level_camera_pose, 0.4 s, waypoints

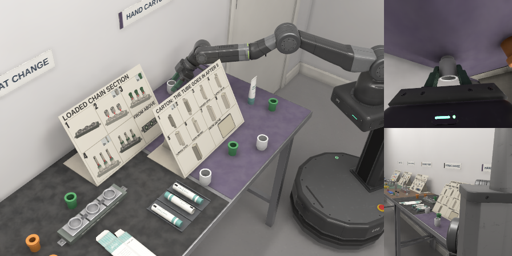R -67 1269 1691, -59 80 -12, 20 0 -98, 43. Base. Camera 1307, 1 67 74, 100 -2 0
R483817673441580488520500402043 B500500500

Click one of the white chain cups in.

R484816673441580488520500402033
